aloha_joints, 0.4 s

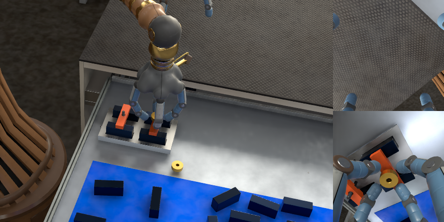R joints -49 74 91 91 106 89 -153, 735 -186 83, 0 -1 -100, 37 -93 1, 43, tips 0 -31 179, 31 0 179, 0 32 179, -31 0 178. L joints 33 113 -104 102 -69 73 -26, 671 94 276, 0 0 -100, 0 -100 0, 195, tips 0 110 179, 110 0 179, 0 -110 179, -110 0 179. Torso joints 427. Camera 1051 -1281 1147, -19 71 -68, 94 33 8
[0.571, 1.974, -1.812, 1.784, -1.213, 1.269, -0.462, 1.00, 0.000, 0.110, 0.179, 0.110, 0.000, 0.179, 0.000, -0.110, 0.179, -0.110, 0.000, 0.179, -0.859, 1.298, 1.582, 1.582, 1.845, 1.555, -2.673, 0.22, 0.000, -0.031, 0.179, 0.031, 0.000, 0.179, 0.000, 0.032, 0.179, -0.031, 0.000, 0.178, 0.427]

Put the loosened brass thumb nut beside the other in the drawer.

[0.571, 1.974, -1.811, 1.784, -1.213, 1.269, -0.462, 1.00, 0.000, 0.110, 0.179, 0.110, 0.000, 0.179, 0.000, -0.110, 0.179, -0.110, 0.000, 0.179, -0.858, 1.321, 1.603, 1.582, 1.824, 1.536, -2.405, 0.22, 0.000, -0.031, 0.179, 0.031, 0.000, 0.179, 0.000, 0.032, 0.179, -0.031, 0.000, 0.179, 0.427]
